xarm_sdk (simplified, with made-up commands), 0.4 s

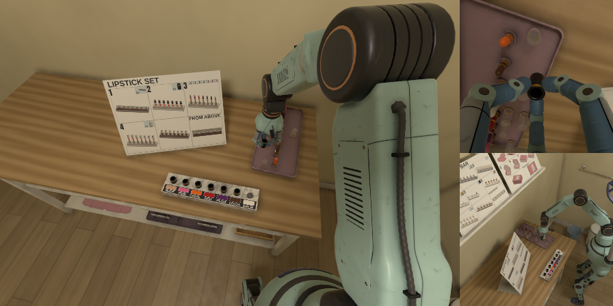R 517 52 109, 1 0 -100, 51 86 1, 17, tips 0 -16 147, 14 8 146, -15 9 147. Base. Head -3 56. Camera 41 206 746, 56 -3 -83, -5 -100 0
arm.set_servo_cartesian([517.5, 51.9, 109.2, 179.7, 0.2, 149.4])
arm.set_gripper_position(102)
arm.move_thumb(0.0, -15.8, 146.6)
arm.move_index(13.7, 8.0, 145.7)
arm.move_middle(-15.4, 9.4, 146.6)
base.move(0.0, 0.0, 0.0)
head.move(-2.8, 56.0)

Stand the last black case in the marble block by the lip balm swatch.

arm.set_servo_cartesian([449.9, 77.6, 118.3, 180.3, 0.1, 143.5])
arm.set_gripper_position(14)
arm.move_thumb(0.0, -10.1, 144.3)
arm.move_index(7.0, 4.8, 142.7)
arm.move_middle(-7.4, 4.2, 143.0)
base.move(0.0, -0.1, 0.0)
